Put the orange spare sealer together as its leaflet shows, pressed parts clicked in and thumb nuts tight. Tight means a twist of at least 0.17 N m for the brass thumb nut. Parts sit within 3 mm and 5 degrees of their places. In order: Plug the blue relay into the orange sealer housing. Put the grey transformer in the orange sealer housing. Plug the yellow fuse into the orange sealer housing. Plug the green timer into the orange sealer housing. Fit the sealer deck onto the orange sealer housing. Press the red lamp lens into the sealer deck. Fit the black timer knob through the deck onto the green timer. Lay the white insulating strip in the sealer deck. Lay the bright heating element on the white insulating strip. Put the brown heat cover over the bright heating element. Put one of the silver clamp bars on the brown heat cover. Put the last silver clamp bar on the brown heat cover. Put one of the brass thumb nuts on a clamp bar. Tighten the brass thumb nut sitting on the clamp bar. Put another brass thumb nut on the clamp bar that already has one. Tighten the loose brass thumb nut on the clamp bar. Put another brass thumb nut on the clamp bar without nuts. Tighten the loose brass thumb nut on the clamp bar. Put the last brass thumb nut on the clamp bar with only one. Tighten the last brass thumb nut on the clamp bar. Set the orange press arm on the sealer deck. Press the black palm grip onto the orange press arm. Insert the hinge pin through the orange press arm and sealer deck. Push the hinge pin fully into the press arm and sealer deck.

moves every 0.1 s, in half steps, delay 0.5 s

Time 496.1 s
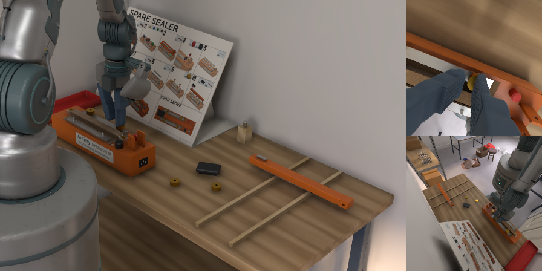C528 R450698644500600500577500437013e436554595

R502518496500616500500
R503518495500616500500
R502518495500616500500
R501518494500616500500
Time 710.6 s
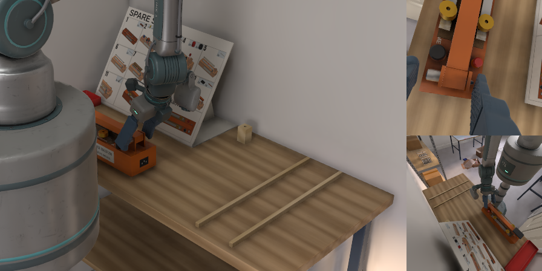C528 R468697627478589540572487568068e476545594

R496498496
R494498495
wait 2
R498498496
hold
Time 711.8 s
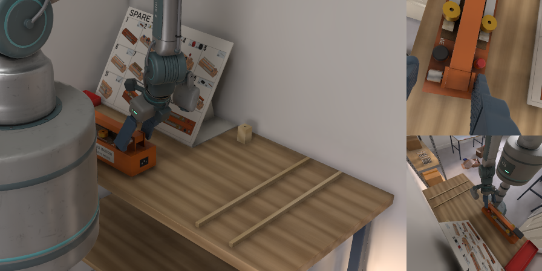C528 R467697627478589540572487568068e475545595

R500492494508506491503
R500492494508506491497
R501492496511506491490
R501492496509506492500
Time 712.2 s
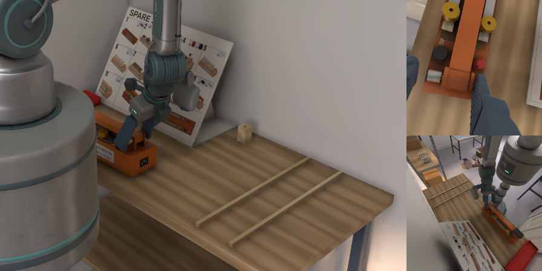C528 R467697627479589541573486567068e476545594

R499494494505504494489
R497496495503502497500
hold
hold
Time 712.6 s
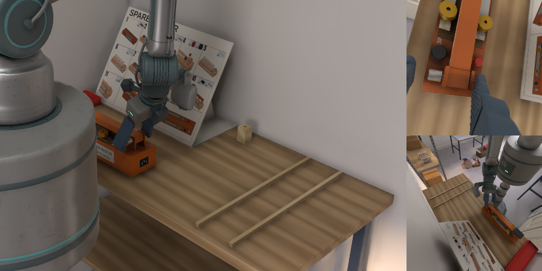C528 R467696626486587547575478563071e475544594

hold
R498498496500500500490
hold
hold
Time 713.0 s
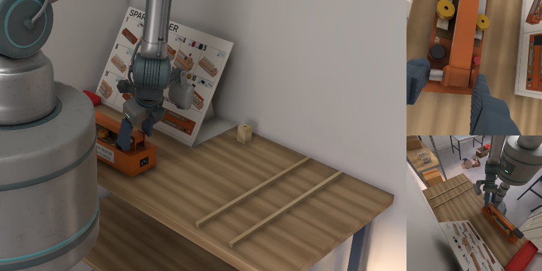C528 R467695626491586550575473560057e475544595

hold
hold
R500498497500500500505
hold
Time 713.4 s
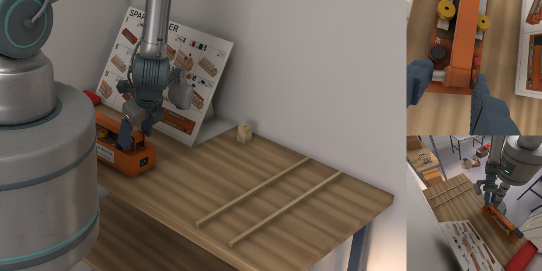C528 R467695626491586550575473560051e475545595

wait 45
R500498497501500498514
R500498497501500498512
hold
hold
hold
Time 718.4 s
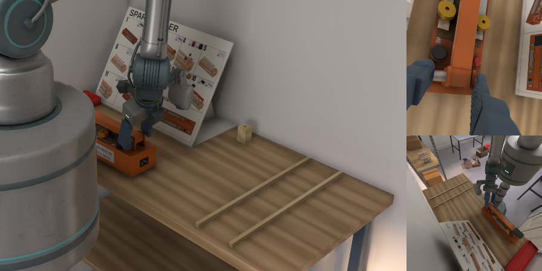C528 R467695626490586550575473560051e475545595

hold
R500496497500500500504
R501492498500500500510
R508482496
R512472494500500500506
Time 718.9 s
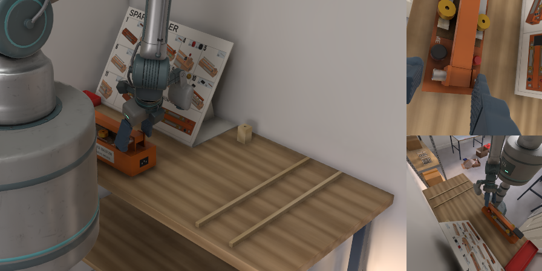C528 R467695626491586551575473560063e475545595

R512460492
R505454494
R483450515494498501500
R458450533489498501504
R442452551486496499500
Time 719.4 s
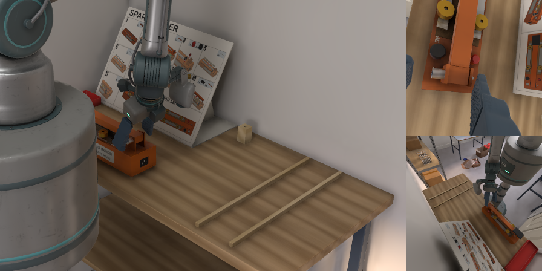C528 R469692625491586550575473560079e475542593

R437456552486496499500
R440456554487496500500
R442454551486496501500
R444456547486496501500
